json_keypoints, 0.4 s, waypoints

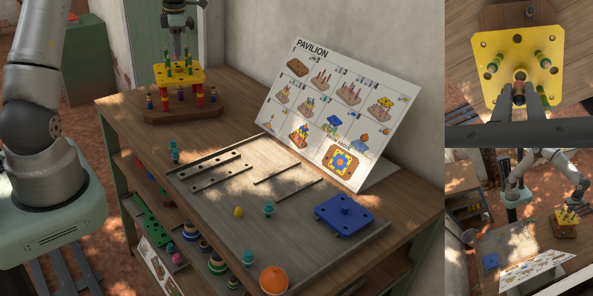R 533 302 1073, 0 0 -100, -36 -93 0, 16. Base. Camera -2 -743 1533, 46 67 -59, 83 -56 0
{"arm": {"points": [533.7, 301.9, 1192.9, 539.8, 319.2, 1072.9, 526.9, 285.6, 1072.8]}, "base": [0.0, 0.0, 0.000]}

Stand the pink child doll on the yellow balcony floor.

{"arm": {"points": [533.9, 300.5, 1188.4, 539.5, 316.1, 1068.4, 527.8, 285.7, 1068.3]}, "base": [0.0, -0.2, 0.000]}
